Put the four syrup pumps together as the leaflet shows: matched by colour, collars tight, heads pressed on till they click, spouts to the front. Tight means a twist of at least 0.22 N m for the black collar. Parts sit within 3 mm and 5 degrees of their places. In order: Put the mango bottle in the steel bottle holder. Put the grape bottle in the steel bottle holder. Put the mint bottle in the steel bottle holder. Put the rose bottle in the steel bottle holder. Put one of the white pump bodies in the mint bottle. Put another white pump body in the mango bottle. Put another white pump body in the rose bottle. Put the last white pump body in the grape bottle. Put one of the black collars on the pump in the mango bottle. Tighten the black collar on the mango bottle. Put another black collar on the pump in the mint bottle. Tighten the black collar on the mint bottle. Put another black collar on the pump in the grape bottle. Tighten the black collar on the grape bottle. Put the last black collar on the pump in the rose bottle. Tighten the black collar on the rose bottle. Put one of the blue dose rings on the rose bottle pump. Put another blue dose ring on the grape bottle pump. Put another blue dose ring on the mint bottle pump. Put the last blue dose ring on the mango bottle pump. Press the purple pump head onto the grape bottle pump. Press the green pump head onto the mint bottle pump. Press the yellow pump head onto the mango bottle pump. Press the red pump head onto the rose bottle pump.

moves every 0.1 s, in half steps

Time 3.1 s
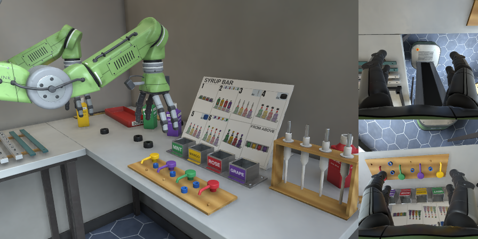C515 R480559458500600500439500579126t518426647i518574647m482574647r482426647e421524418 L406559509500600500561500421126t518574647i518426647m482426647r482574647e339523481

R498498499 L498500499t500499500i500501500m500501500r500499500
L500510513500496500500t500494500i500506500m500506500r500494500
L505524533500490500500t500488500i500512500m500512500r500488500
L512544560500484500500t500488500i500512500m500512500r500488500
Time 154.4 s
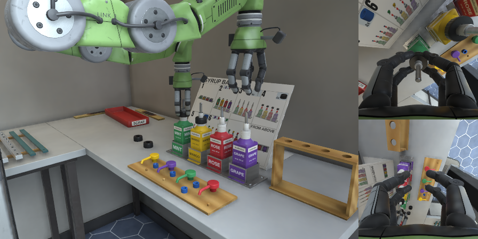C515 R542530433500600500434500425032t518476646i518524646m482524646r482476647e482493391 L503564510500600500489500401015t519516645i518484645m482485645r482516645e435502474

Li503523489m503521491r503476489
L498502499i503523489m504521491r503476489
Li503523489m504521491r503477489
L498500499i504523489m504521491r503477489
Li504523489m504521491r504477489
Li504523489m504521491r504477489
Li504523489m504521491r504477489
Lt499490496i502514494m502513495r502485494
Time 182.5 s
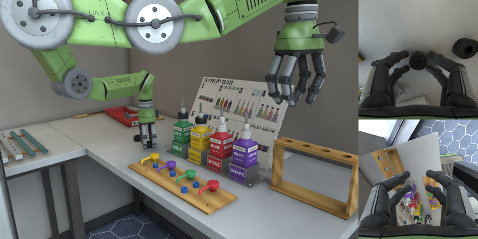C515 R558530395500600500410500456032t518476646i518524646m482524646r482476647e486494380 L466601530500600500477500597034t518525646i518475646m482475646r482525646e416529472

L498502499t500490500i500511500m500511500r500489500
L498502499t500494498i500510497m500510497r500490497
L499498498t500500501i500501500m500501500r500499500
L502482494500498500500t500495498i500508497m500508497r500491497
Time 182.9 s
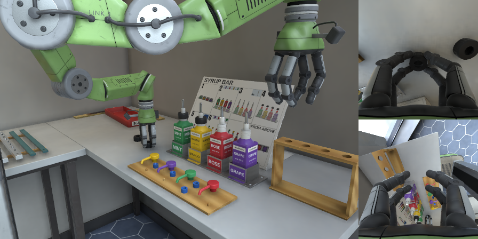C515 R558530395500600500410500456032t518476646i518524646m482524646r482476647e486494380 L466601530500600500476500597022t518519646i518481646m482482646r482519646e416529472

L508462486500492500500t500484494i500522492m500522492r500477491
L523448463500480500500t500474487i500536481m500535481r500464480
L536442440500470500500t500474487i500536480m500535480r500464479
L547436426500460500500t499477488i500532482m500532482r500467481
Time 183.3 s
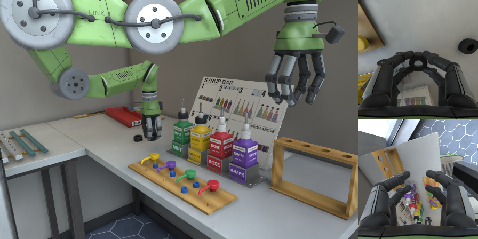C515 R558530396500600500410500456032t518476646i518524646m482524646r482476647e486494380 L472589520500600501460499592015t519515645i518484645m482485645r482515645e415529468

L555432418498454499500t499480490i500530484m500529485r500469484
L560432416498452499500t499481492i500528486m500527487r500472486
L562434418498450499500t499482492i500527487m500526487r500473486
L565434419498446499500t499483492i500526487m500525488r500474487
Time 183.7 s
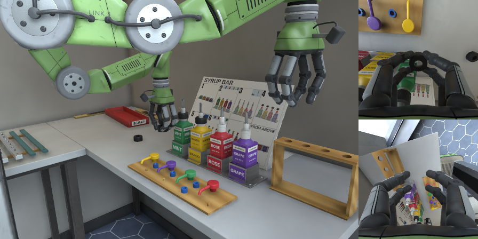C515 R558530395500600500410500456032t518476646i518524646m482524646r482476647e486494380 L484576505500600501433499574015t519515645i518484645m482485645r482515645e418528466

L567434422498446499500t499484493i500525488m500524489r500475488
L568436424498446499500i500524489m500523490r500476489
L570436425498444499500i500523489
L572436425498444499500t499485493m500522490
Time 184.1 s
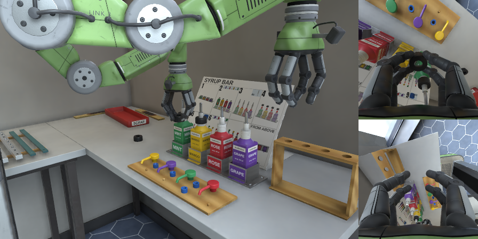C515 R558530395500600500410500456032t518476646i518524646m482524646r482476647e486494380 L501561486500600501407500536015t519516645i518484645m482484645r482516645e428524465

L574438426498444499500
L577444429498444499500i501522490r501477489
R498498501 L583446431498446499500i501522490m501522490
L590454435499448498500t499485494i501522490m501522490r501477490
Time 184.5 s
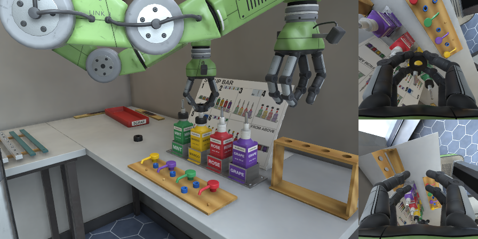C515 R558530395500600500410500456032t518476646i518524646m482524646r482476647e486494380 L518549470499600501400499495015t519516645i518484645m482484645r482516645e445516463

L595460438499450498500i501522490m501522490r501477490
L599470446499454498500
L602478451499456498500i501522491m501521491r501477490
L589486459499462498500t499486494i501521491m501520491r501478490
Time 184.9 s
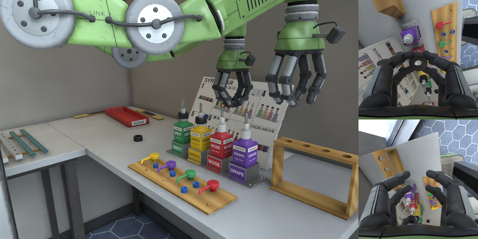C515 R558531395500600500410500456032t518476646i518524646m482524646r482476647e486494380 L541544458498600500408499461015t519516645i518484645m482484645r482516646e465506458

L567496472499468496500i501520491m501520491r501479490
L536506485499478496500t498487494i501520491m501519492r501480491
L510510495499490496500i501519491m501519492r501480491
L498510501i501519492m501518493r501480492
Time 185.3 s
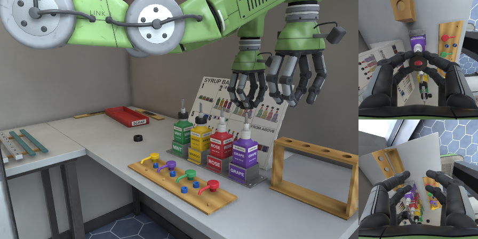C515 R558530395500600500410500456032t518476646i518524646m482524646r482476647e486494380 L548545454499600500414499449015t519516645i518484645m482484645r482516645e473499456

R496498501 L495508503i501519492m501519492r501480491
hold
L498500501501500498500t499488495i501519492m501519492r501480491
Li501519492m501519492r501480491e500482500
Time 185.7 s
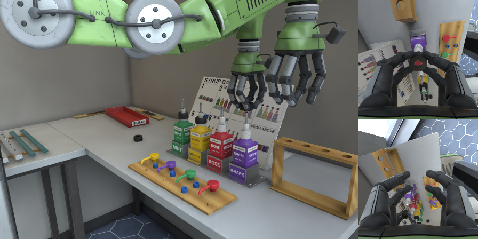C515 R558531395500600500410500456032t518476646i518524646m482524646r482476647e486494380 L548546455500600500414500449015t519515645i518484645m482484645r482515645e472500456

Li501520491m501519491r501480491
Li501520492m501519492r501480492e502480501
Li501519492m501519492r501480492
L495498503i501519492m501519492r501480491
L495498503i501519492m501519492r501480491e501480502
